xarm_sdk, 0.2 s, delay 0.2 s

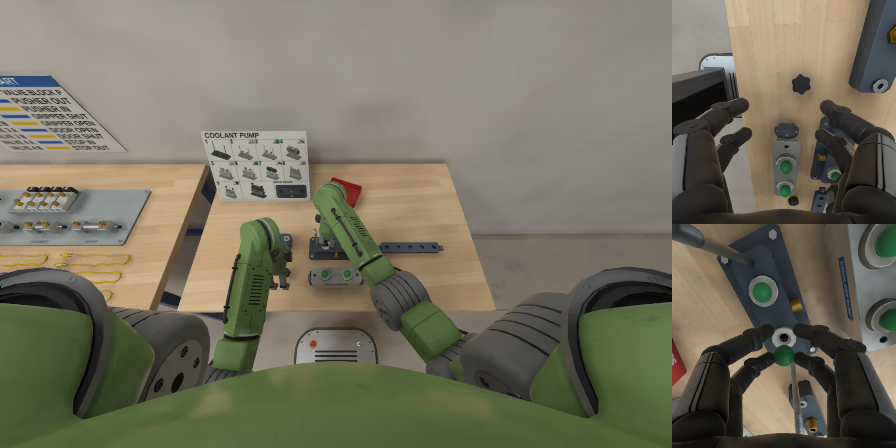R 465 16 106, 0 0 -100, -94 34 0, 19, tips 18 -17 147, 18 17 146, -18 18 146, -18 -18 147. L 331 174 141, 0 0 -100, 100 0 0, 74, tips 19 45 147, 18 -45 147, -18 -45 146, -18 45 147. Base. Head 0 60. Camera 99 1 851, 50 0 -87, 0 -100 0
right.set_servo_cartesian([465.0, 16.0, 105.8, 179.9, 0.0, -110.1])
right.set_gripper_position(126)
right.move_thumb(18.4, -17.4, 146.6)
right.move_index(18.4, 17.3, 146.5)
right.move_middle(-18.4, 17.9, 146.4)
right.move_ring(-18.4, -18.4, 146.6)
left.set_servo_cartesian([331.4, 173.7, 140.6, 179.9, 0.1, 90.2])
left.set_gripper_position(502)
left.move_thumb(18.5, 45.5, 146.9)
left.move_index(18.4, -45.0, 146.7)
left.move_middle(-18.4, -45.0, 146.4)
left.move_ring(-18.4, 45.3, 146.9)
base.move(0.0, 0.0, 0.0)
head.move(-0.1, 59.9)

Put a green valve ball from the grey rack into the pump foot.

right.set_servo_cartesian([466.6, 17.9, 89.5, 179.9, 0.0, -110.1])
right.set_gripper_position(128)
right.move_thumb(18.4, -17.5, 146.6)
right.move_index(18.4, 17.6, 146.6)
right.move_middle(-18.4, 6.1, 141.9)
right.move_ring(-18.4, -5.9, 142.6)
left.set_servo_cartesian([331.6, 173.6, 140.5, 179.9, 0.0, 90.2])
left.move_thumb(18.5, 45.2, 146.4)
left.move_index(18.4, -45.0, 146.8)
left.move_middle(-18.4, -45.2, 147.0)
left.move_ring(-18.4, 45.2, 147.0)
head.move(0.0, 59.8)
